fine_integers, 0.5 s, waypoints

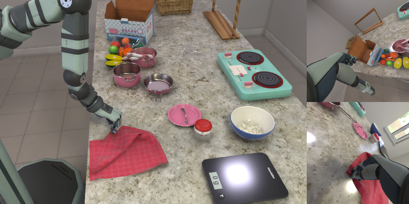R 187 -545 13, 0 0 -100, 50 -87 0, 0, tips 12 32 106, 18 41 105, 3 39 106, -11 39 102. L 473 -74 445, 0 0 -100, -100 0 0, 81, tips 13 10 103, 18 -89 104, 3 -89 105, -11 -90 102. Camera -316 -1137 741, 61 49 -63, 61 -79 -3
18689,-54473,1327,-30336,-8093,-21,0,1165,3198,10628,1786,4078,10508,252,3920,10597,-1086,3856,10203,47272,-7450,44512,-22211,22208,24,8060,1260,1028,10332,1776,-8899,10427,337,-8948,10526,-1057,-9014,10208

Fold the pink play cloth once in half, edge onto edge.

18611,-55090,3667,-30111,-8032,155,0,1375,5121,10040,1669,3249,10196,341,3473,10404,-1084,3917,10201,47320,-7583,44497,-22206,22207,10,8060,1260,1028,10332,1776,-8899,10427,337,-8948,10526,-1057,-9014,10208
